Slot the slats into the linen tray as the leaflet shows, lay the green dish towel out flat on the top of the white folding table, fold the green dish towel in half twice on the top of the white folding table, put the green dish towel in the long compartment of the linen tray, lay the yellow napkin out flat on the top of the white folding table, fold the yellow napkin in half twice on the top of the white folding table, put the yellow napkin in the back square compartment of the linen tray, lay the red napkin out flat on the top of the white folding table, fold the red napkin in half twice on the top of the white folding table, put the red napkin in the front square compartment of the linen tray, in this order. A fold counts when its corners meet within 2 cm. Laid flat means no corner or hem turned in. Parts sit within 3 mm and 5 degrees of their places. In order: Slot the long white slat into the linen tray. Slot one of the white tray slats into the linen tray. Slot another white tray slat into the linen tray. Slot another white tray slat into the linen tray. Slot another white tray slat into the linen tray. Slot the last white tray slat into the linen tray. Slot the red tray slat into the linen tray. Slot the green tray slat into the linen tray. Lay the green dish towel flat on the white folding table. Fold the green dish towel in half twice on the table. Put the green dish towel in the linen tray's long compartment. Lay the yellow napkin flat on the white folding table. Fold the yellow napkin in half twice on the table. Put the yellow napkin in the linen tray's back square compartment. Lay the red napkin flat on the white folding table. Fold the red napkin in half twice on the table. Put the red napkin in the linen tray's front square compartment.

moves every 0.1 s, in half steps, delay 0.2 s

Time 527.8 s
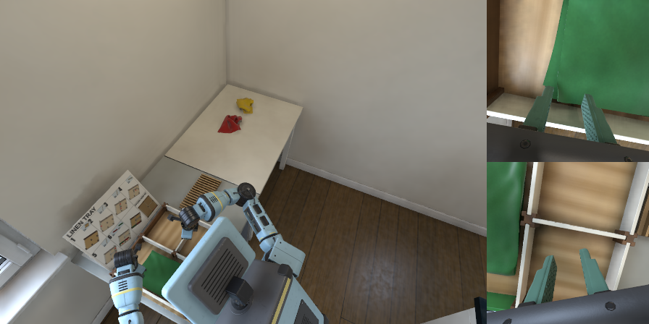C550 R444809390482598508497491600032e511778430 L384833346500600500591500459038e415788276

R593486524503482498500 L500500500500500500503
R586488524503484498500
R577492520503486498500
R557492515503490498500 L500500500500500500494
R538492513502492499500
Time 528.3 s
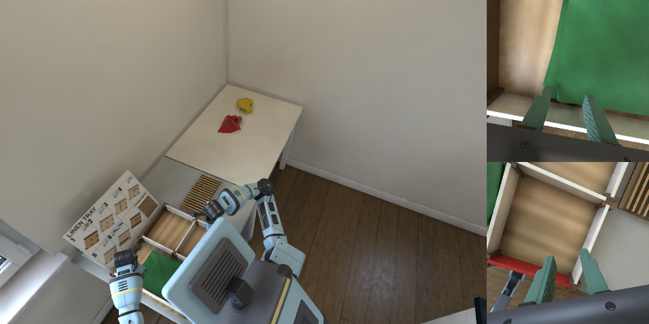C550 R468806397481598509481487597032e534779437 L384833346500600500591500459041e415788276

R520496507
hold
hold
hold
hold
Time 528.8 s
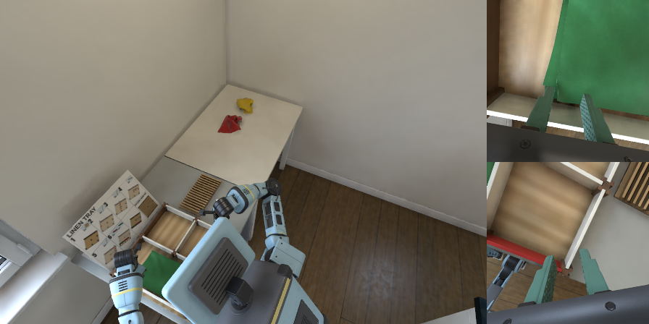C550 R473805398481598509477487596032e539780438 L384833346500600500591500459035e415788276

hold
B503500500
B512500500
B518500500
B516500500
hold
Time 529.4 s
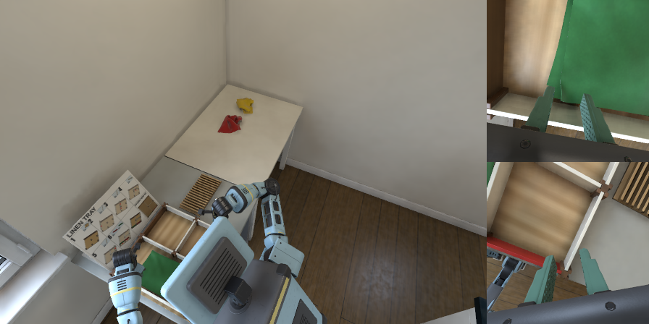C550 R470805400481598509477487596032e535780440 L380833348500600500591500459035e411788278

hold
hold
hold
hold
hold
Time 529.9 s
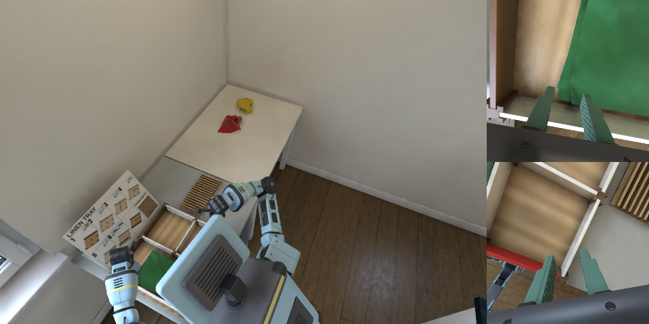C550 R468805401481598509477487596032e534780441 L378833348500600500591500459035e410788278

hold
L500512500497500495500
L498526501497500490500
L498530501496500489500
L498526501495500491500
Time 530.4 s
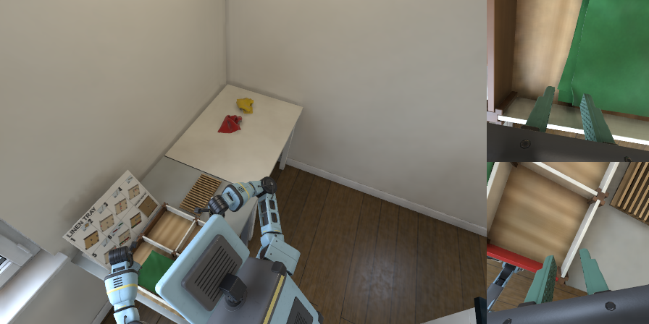C550 R468805401481598509477487596032e534780441 L378836348504600499591496459035e411790281

L500522500
L500518500499500498500
L500516500
L501514502
L500508500
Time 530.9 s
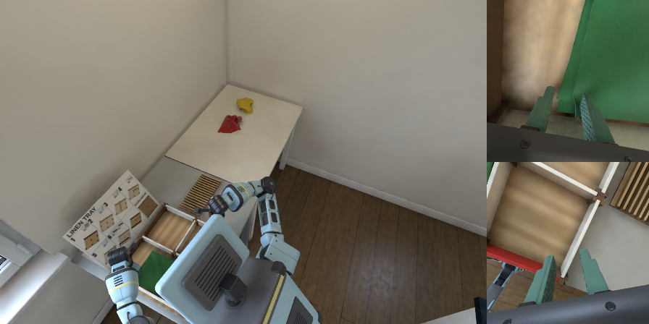C550 R468805401481598509477487596032e534780441 L378842348508600496591491459035e412792284

hold
hold
hold
L502500499500500500495
L504500500500500500489
L506500499
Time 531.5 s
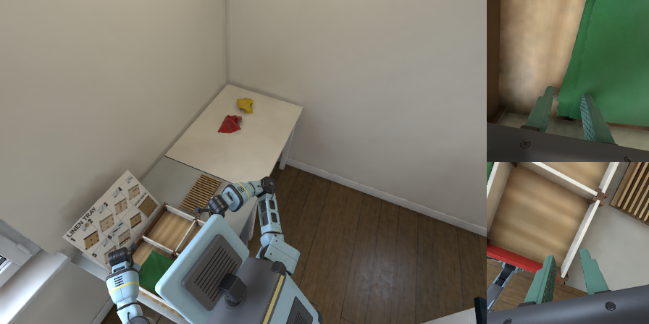C550 R468805401481598509477487596032e534780441 L378843348508600496591491459035e412793284

L506500499500500500485
L503500498
L503498498
L503498498500500500496
hold
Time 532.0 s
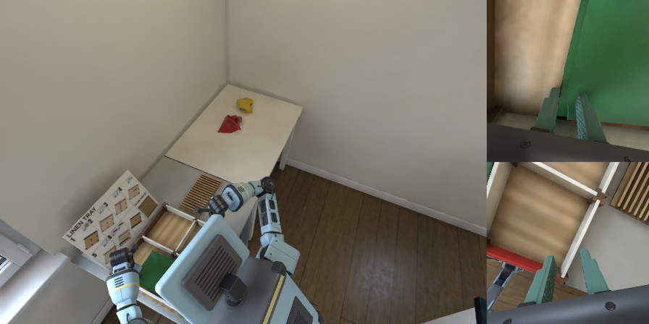C550 R468805401481598509477487596032e534780441 L379843348508600496591491459020e411793282

hold
L500500500505500509500
L500500500508500518500
L502500499509500520500
L502498499508500518504
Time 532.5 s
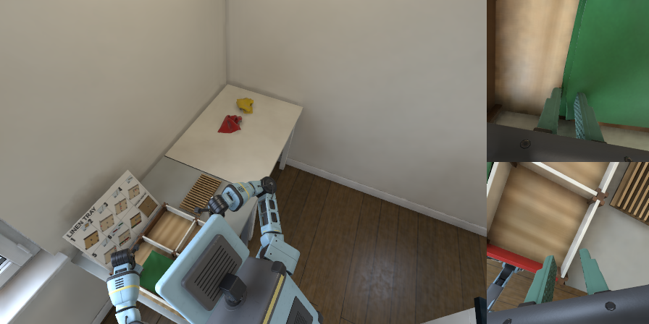C550 R468805401481598509477487596032e534780441 L380843348501600500591499459019e409793277

L500500500506500510500
L500500500502500503500
L500500500500500500497
hold
hold
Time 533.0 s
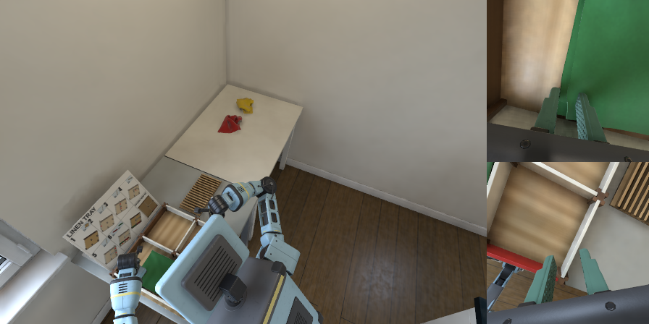C550 R468805401481598509477487596032e534780441 L380842348492600504591509459022e407793272

hold
hold
L500494500498500497500
L502488499496500493520
L511486496494500490500
L522488494494500485539
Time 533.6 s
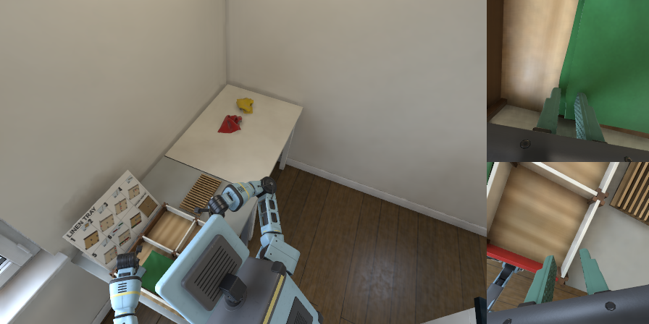C550 R468805401481598509477487596032e534780441 L380841348495600502591506459021e408793274

L525492492493500483500
L527498491493500483525
L525504492496500489500
L519506493497500495500
L511508496
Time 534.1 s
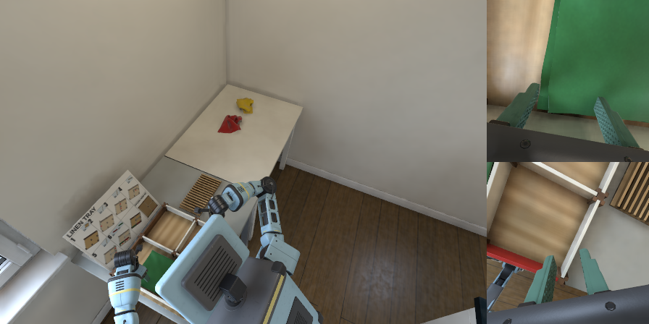C550 R468805401481598509477487596032e534780441 L387840346508600497591491459075e408793275

L504510500499500498500
L500508500
L498508501
hold
hold
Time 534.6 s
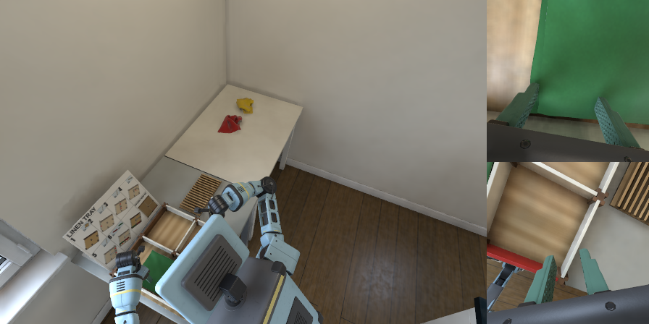C550 R468805401481598509477487596032e534780441 L388842345510599496591489459075e408794275

hold
L498502497
L497502495
L497502495
L496500493
L496502493
